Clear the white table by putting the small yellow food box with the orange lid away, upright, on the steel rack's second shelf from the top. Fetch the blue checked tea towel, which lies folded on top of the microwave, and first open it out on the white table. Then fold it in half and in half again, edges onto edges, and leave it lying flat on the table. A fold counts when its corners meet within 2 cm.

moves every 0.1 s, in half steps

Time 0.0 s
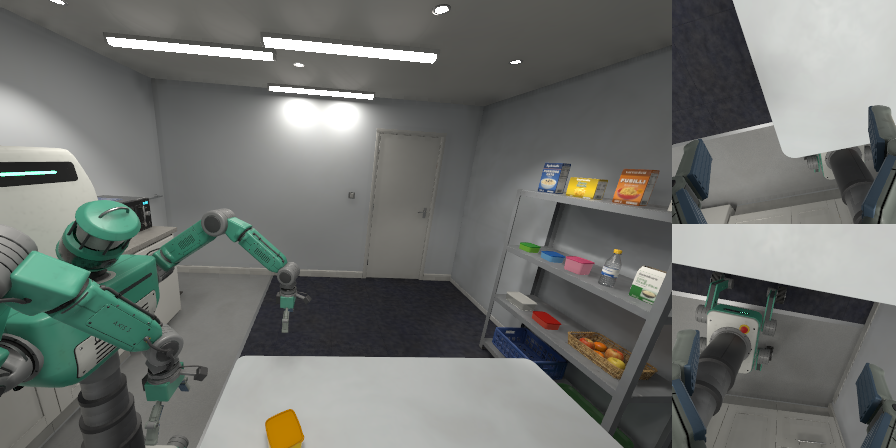C514 R403670371500600500502500400116e368550331 L460669469500600500502500400116e389570482

R497498500 L497498500
B500502500
B501507500
R499496502 B503514500
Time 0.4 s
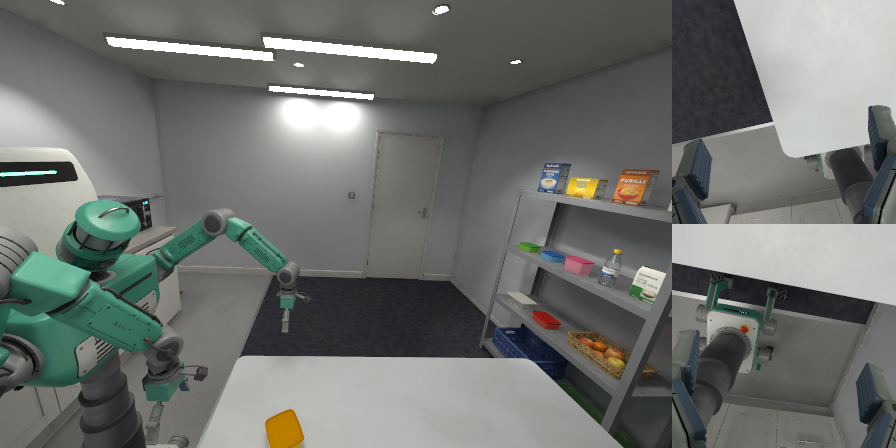C514 R403671372500600501502501400116e368550332 L461669470500600500502500400116e389570483

B505522501
B506530501
B508538501
B509544501
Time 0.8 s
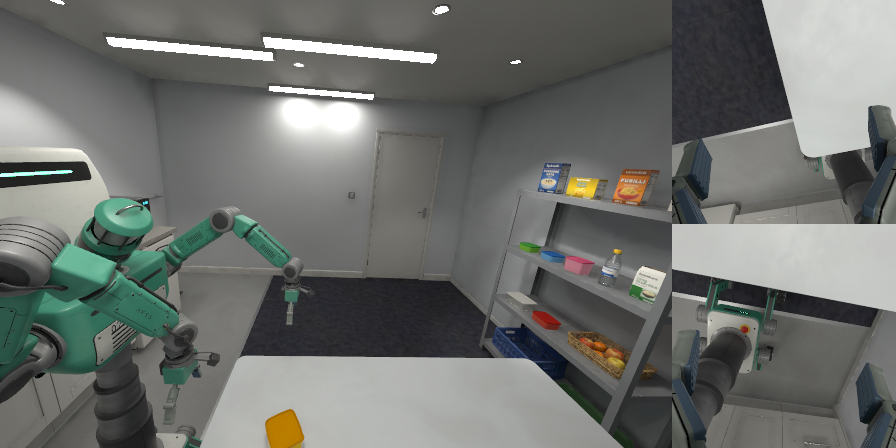C514 R406670386500600500503500400116e371550345 L463669484500600500502500400116e391570495

B510549501
B511554502
B512559502
B513564502
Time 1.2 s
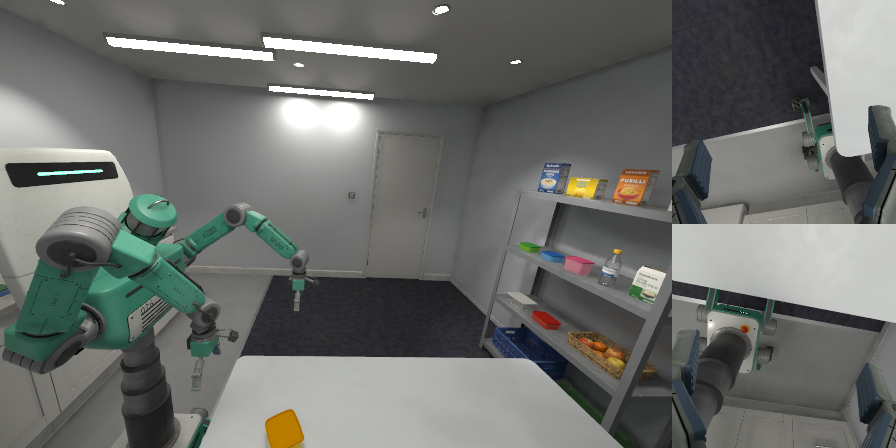C514 R410670409500600500503500400116e375549367 L467669508500600500502500400116e394570518

B514567501
B515571502
B515573502
B515575502
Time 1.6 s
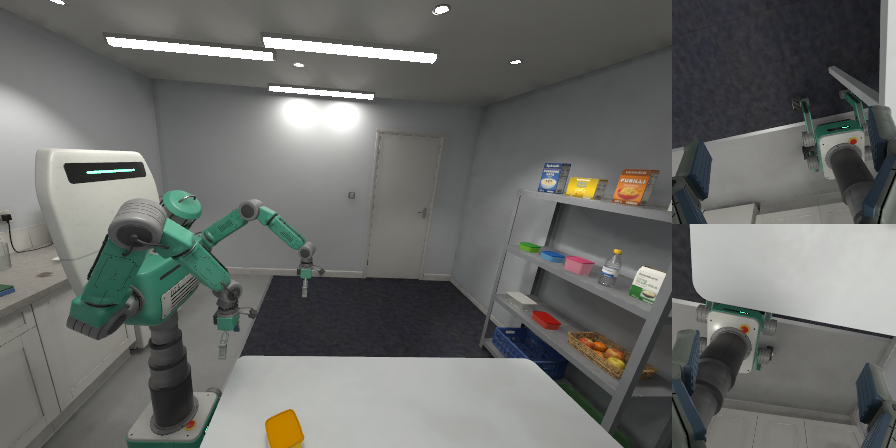C514 R416670439500600500504500400116e381550396 L472669538500600500503500400116e399570547

B515575502
B515575502
B515574502
B515572502
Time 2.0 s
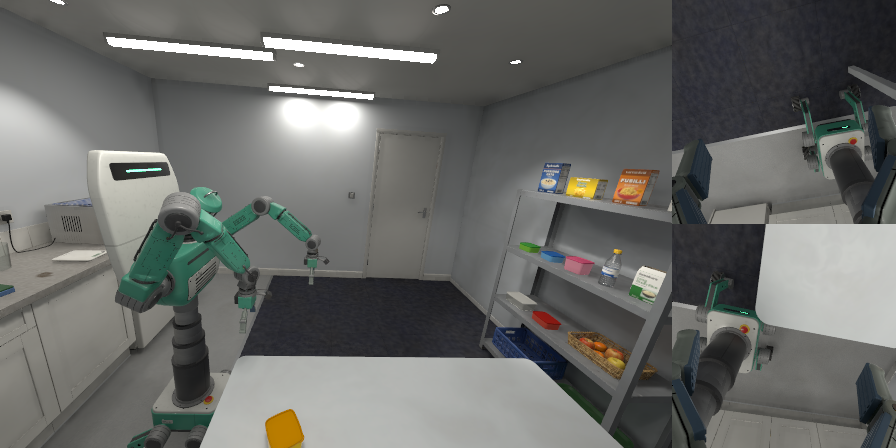C514 R421670471500600500504500400116e386550426 L476669570500600500503500400116e404570578

B515570503
B514566502
B513563502
B511559502
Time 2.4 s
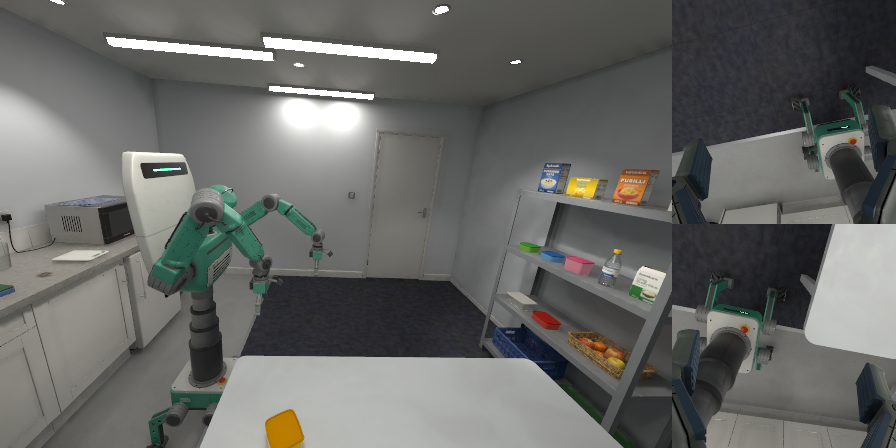C514 R426670499500600500505500400116e391550454 L481669598500600500504500400116e408570606

B510553502
B510548501
B509541501
B507534501
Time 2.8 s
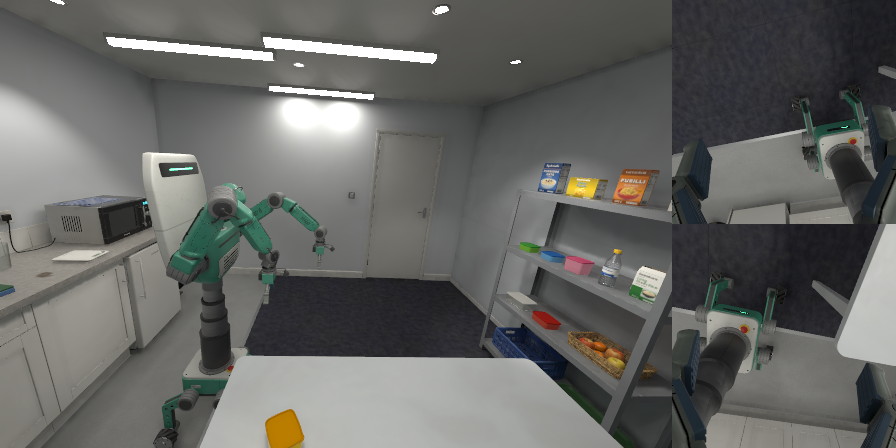C514 R429670519500600500505500400116e395550475 L483669618500600500504500400116e411570626

B505527501
B504520501
B503513500
hold
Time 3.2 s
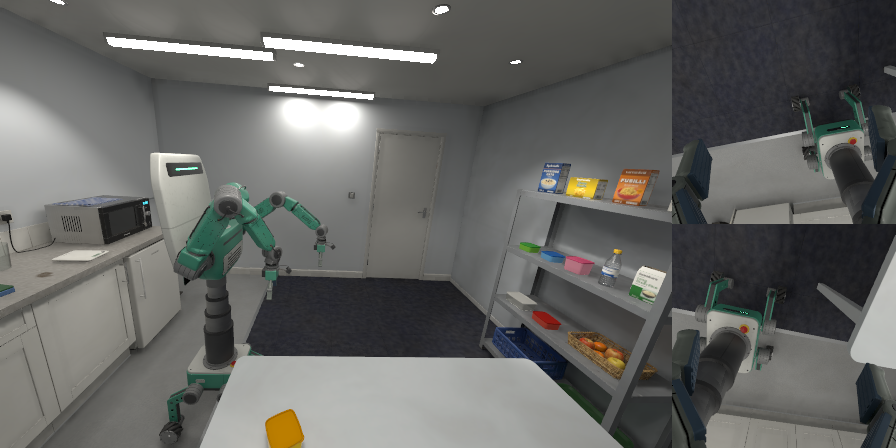C514 R430670526500600500505500400116e396550484 L484669626500600500505500400116e412570635

hold
hold
hold
hold
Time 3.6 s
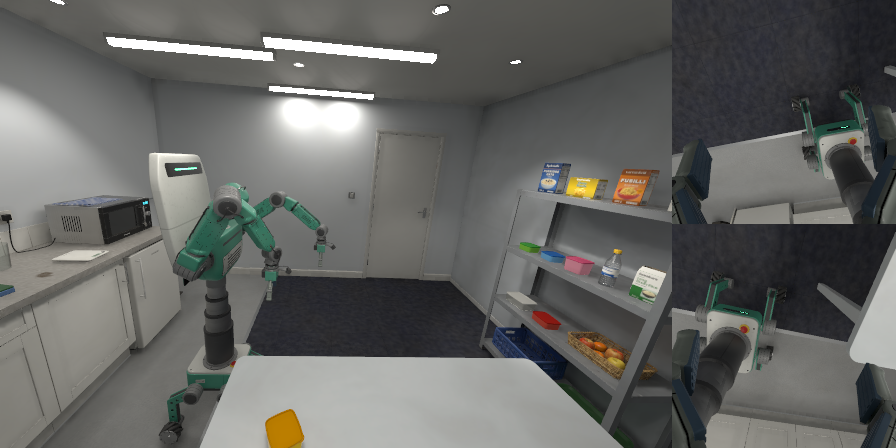C514 R430670525500600500505500400116e396550484 L484669625500600500504500400116e412570635

hold
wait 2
L497496500
hold
hold
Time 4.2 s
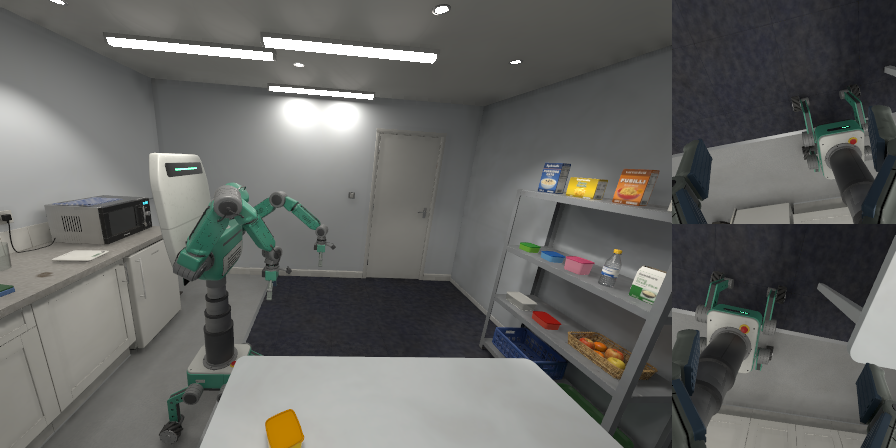C514 R430670526500600500505500400116e396550485 L484669625500600500505500400116e412570636

R502500484500504497500
R509504464498510496500
R518510436495516494500
R523514415494522491500
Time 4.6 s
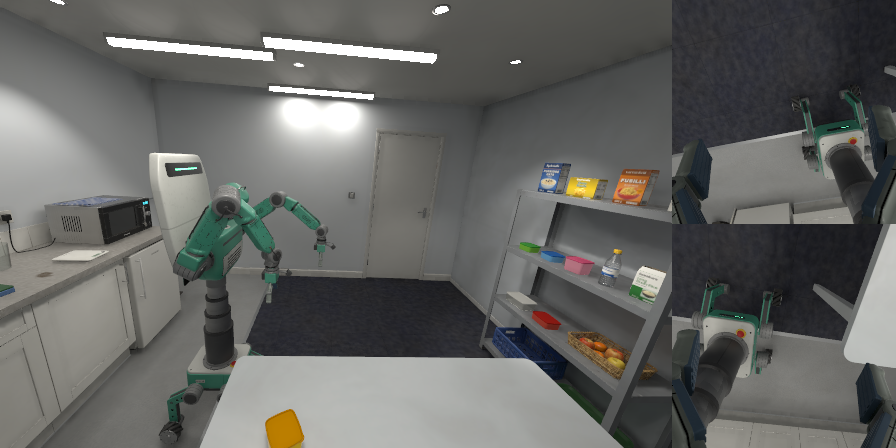C514 R432672519502600499499499400116e395549484 L484669625500600500505500400116e412570636

R528516399494526488500
R530516393494530488500e501502488
R532516389492530487500e506506492
R532518389492530487500e513508500
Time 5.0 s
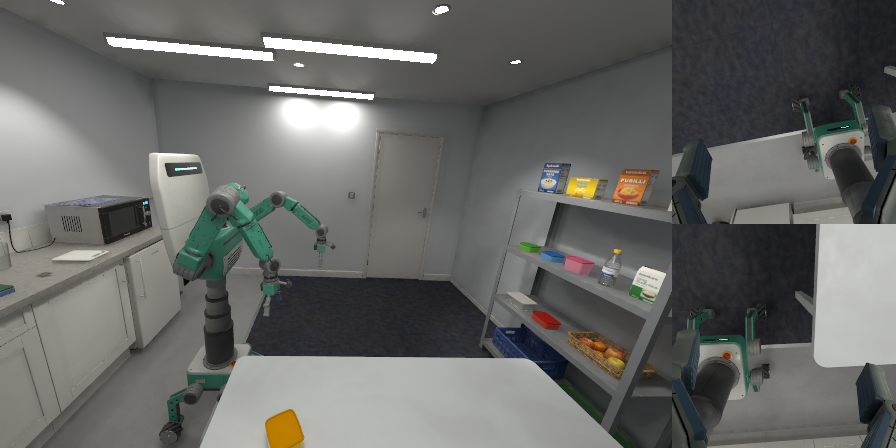C514 R439676498509599494479496402116e394549481 L484669625500600500505500400116e412570636

R533518388491528486500e519512504
R532516389490530487500
R532518389491530488500
R532518389492530487500
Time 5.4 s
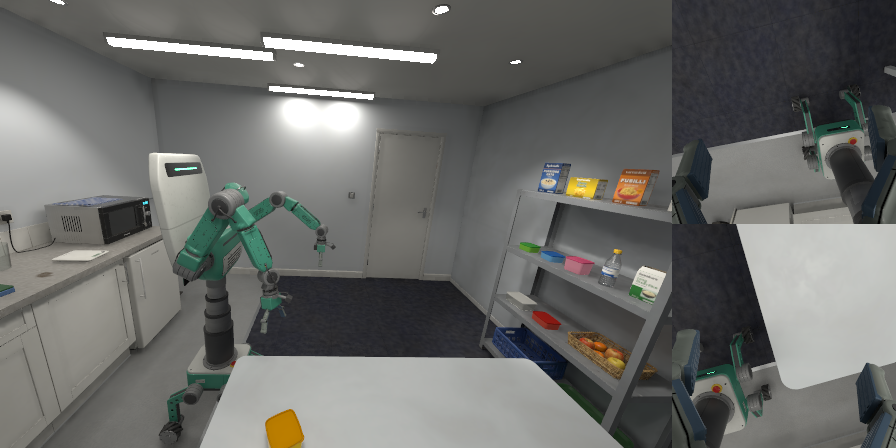C514 R446680475515598486459493409116e398551480 L484669625500600500505500400116e412570636

R532518389492528487500
R532516389491528486500
R532516389491530486500
R532516389492530487500
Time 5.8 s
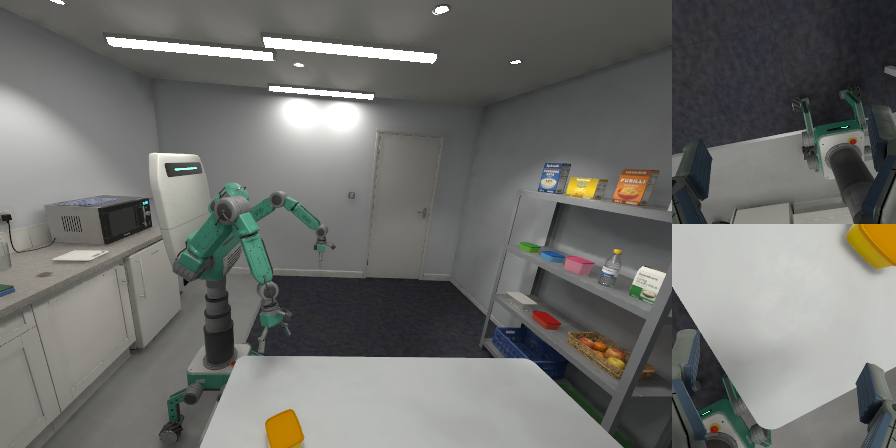C514 R452684452520595478441494420116e405557478 L484669625500600500505500400116e412570636

R532516389491530488500
R532516389491530488500
R534516391491530486500
R532516392491530486500
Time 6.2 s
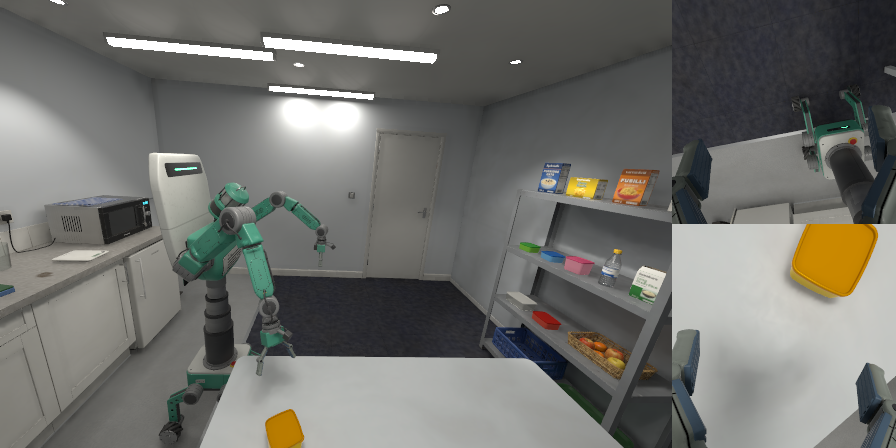C514 R459688429522592469425496434116e411565472 L484669625500600500505500400116e412570636

R529516397492528487500
R527514406493526490500
R520510425494520491500e517542463
R514506451495514494500
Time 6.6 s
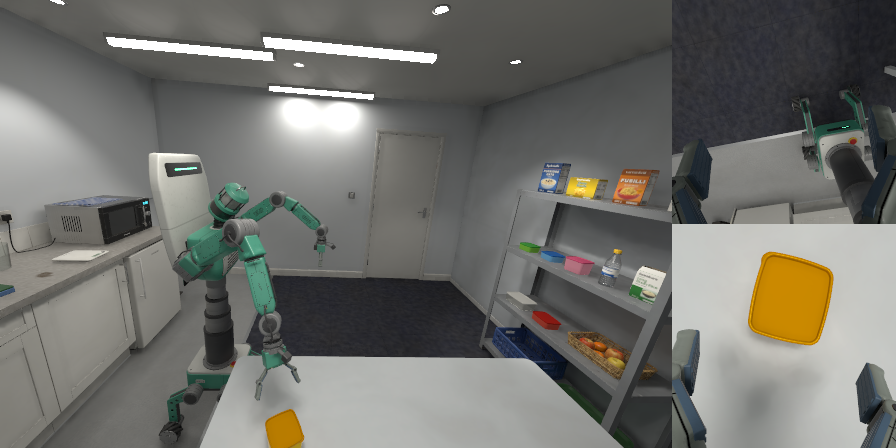C514 R465692409522589461414499449116e416574464 L484669625500600500505500400116e412570636

R507500478
R502496494
hold
hold
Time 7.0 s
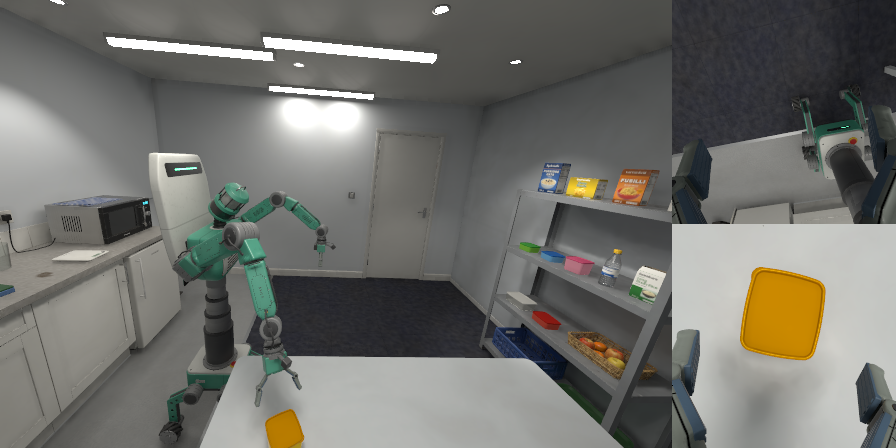C514 R466693406522588459413499451116e417576463 L484669625500600500505500400116e412570636

hold
hold
R498494503
R496492505
hold
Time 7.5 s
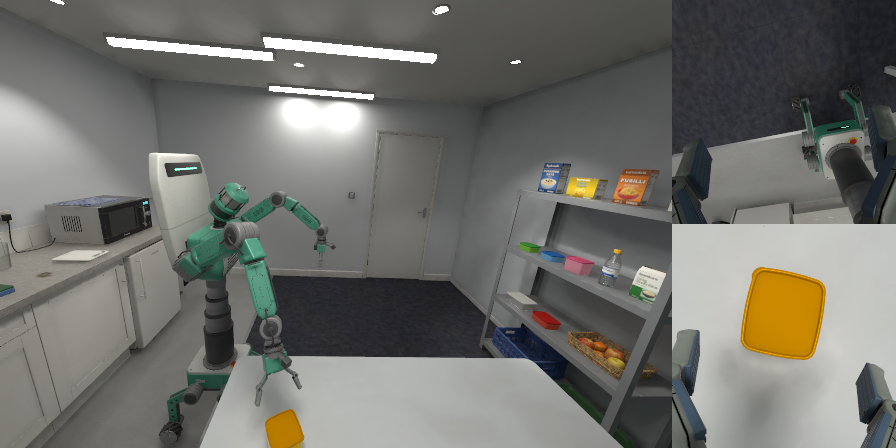C514 R466692406522588459413499451116e416575463 L484669625500600500505500400116e412570636

hold
hold
R501512496
R505532486501500498500
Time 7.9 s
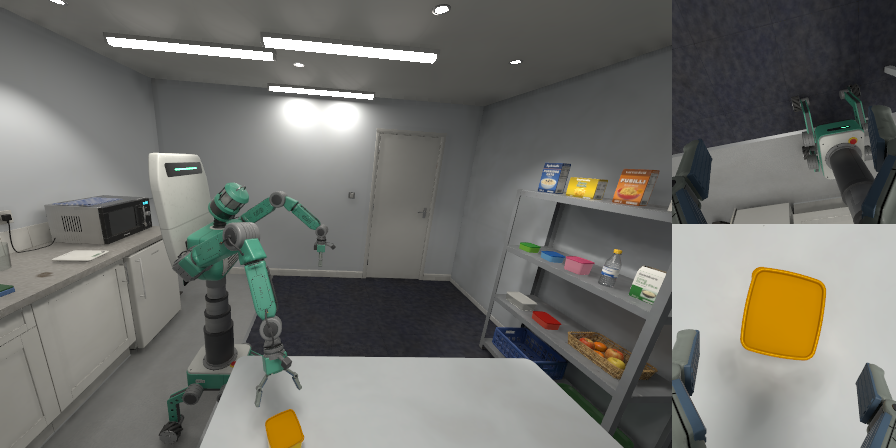C514 R466694406522588459413499451116e417576463 L484669625500600500505500400116e412570636

R512556477
R518568469
R517570467
R514560471
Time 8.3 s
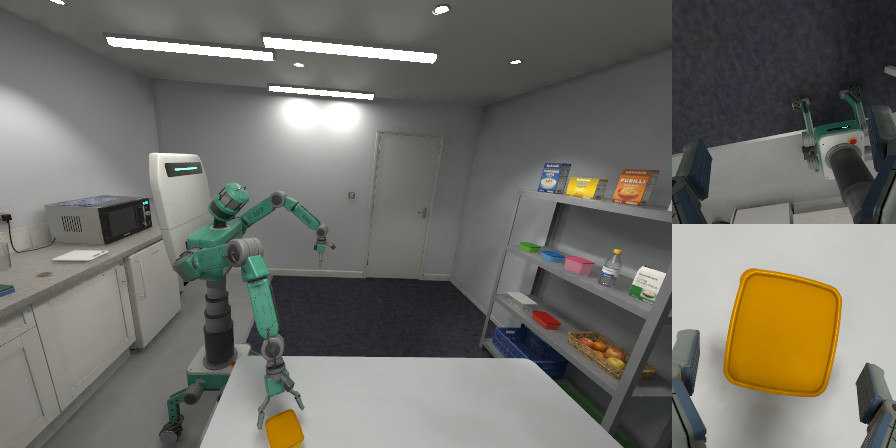C514 R470708399523589460413500451116e422589457 L484669625500600500505500400116e412570636

R511546478500500497500
R507536483500500497495
R506524489
R502516494
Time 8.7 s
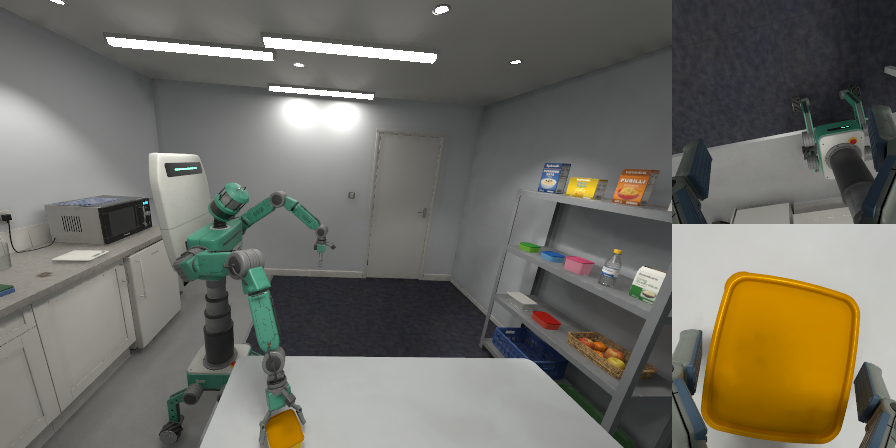C514 R472716395523588460413501451111e424598453 L484669625500600500505500400116e412570636

R501504498
hold
hold
R498496503500500500493
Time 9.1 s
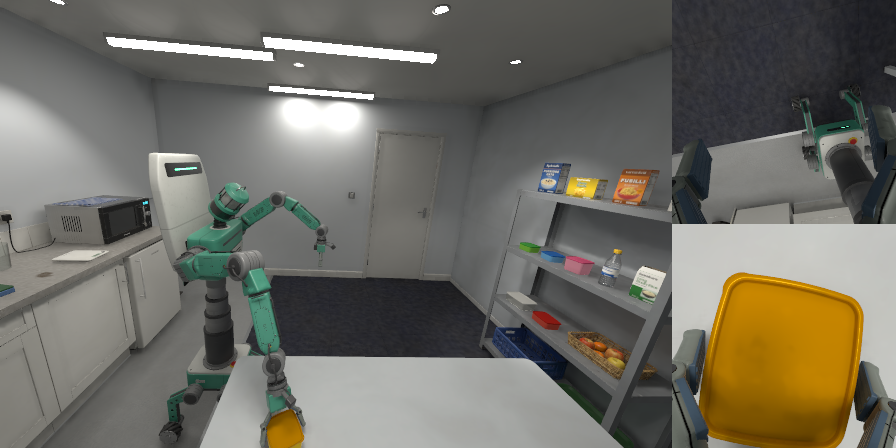C514 R472717395524588460413501451108e424599453 L484669625500600500505500400116e412570636

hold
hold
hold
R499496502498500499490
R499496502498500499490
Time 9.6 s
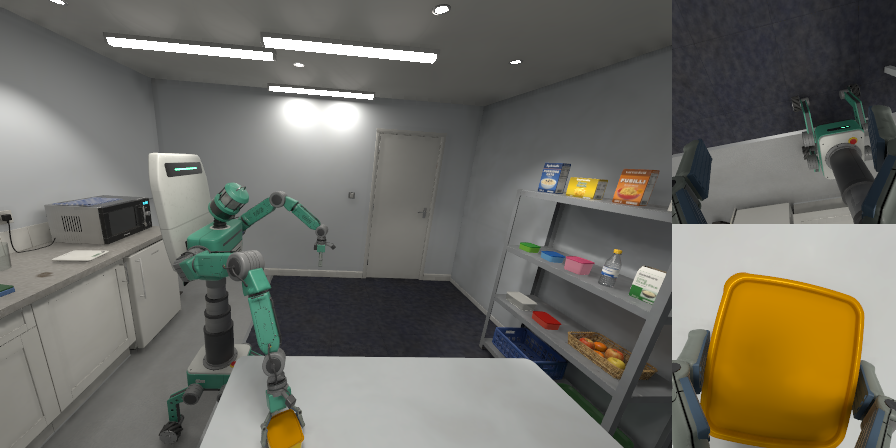C514 R472717395524588459413501451106e424599453 L484669625500600500505500400116e412570636

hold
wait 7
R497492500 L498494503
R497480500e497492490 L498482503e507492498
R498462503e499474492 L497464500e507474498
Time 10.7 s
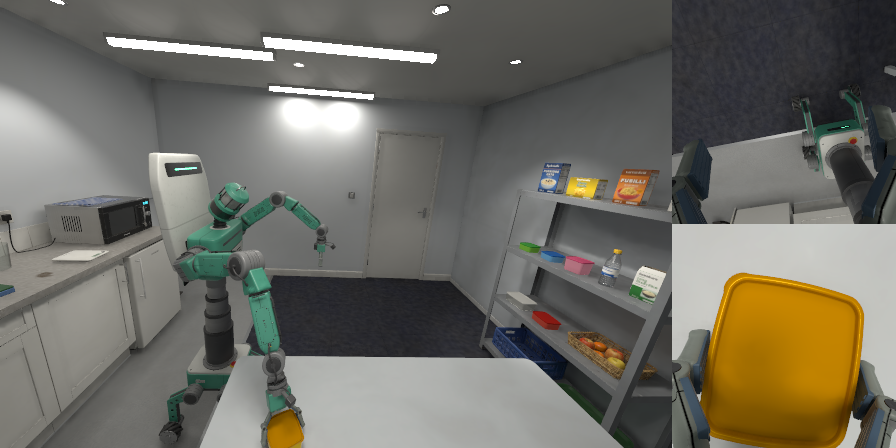C514 R472716395524588459413501451106e424598453 L484668625500600500505500400116e412569636

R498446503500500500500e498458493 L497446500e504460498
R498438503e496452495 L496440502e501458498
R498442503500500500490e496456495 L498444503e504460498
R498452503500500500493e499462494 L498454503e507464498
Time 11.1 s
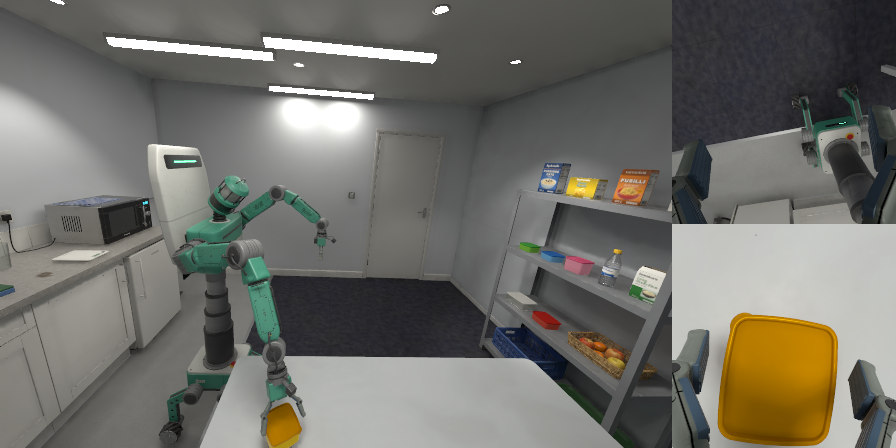C514 R472705395524588459413501451107e423588453 L484657625500600500505500400116e411559636

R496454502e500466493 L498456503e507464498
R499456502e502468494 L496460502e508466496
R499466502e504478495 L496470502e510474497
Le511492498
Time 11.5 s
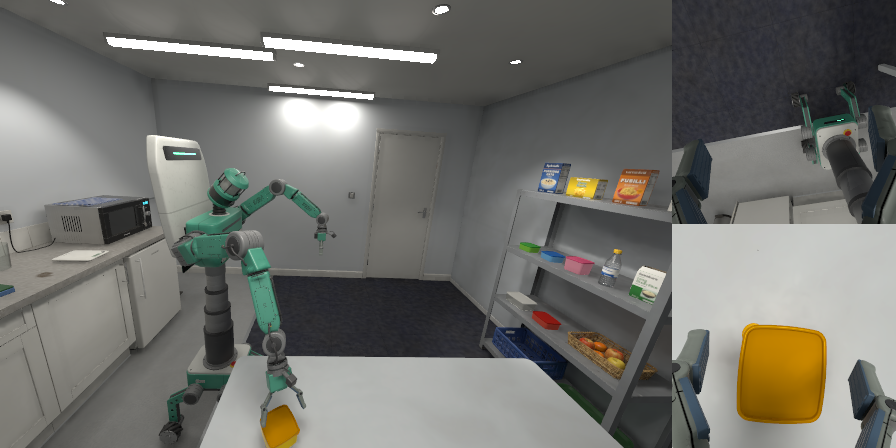C514 R472697395524588459413501451107e424580453 L484649625500600500505500400116e412550636

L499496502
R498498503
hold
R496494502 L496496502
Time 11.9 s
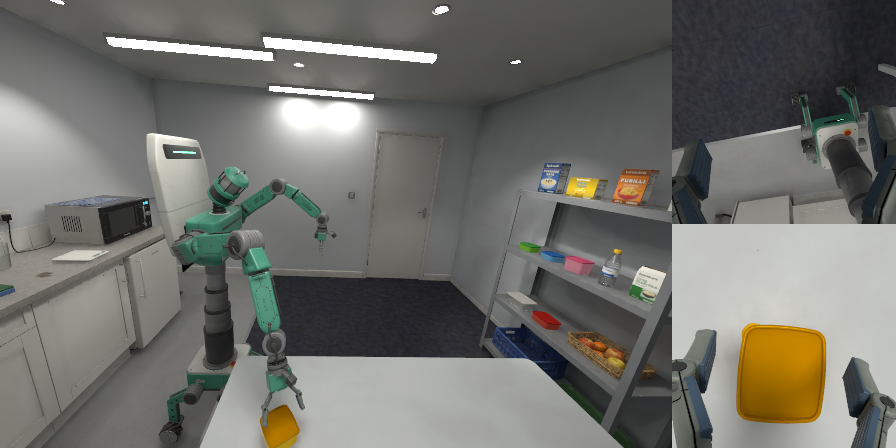C514 R472697395523588459413501451100e424580453 L484649625500600500505500400116e412550636

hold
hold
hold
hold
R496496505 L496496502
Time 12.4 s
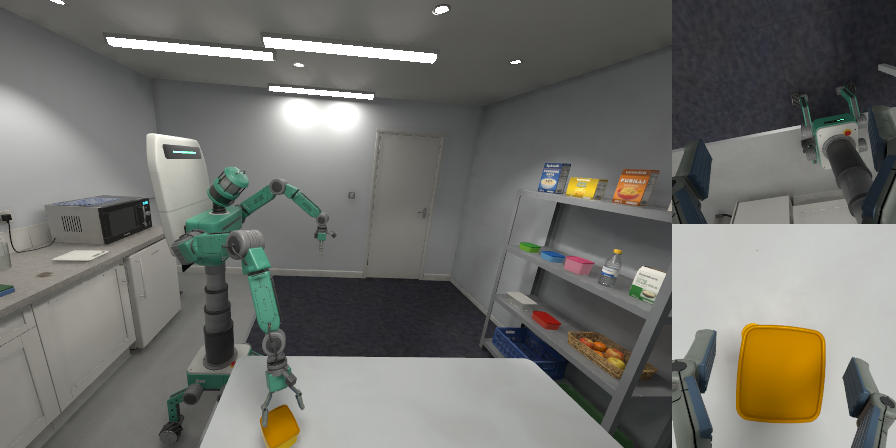C514 R472697395524588459413501451100e424580453 L484649625500600500505500400116e412550636

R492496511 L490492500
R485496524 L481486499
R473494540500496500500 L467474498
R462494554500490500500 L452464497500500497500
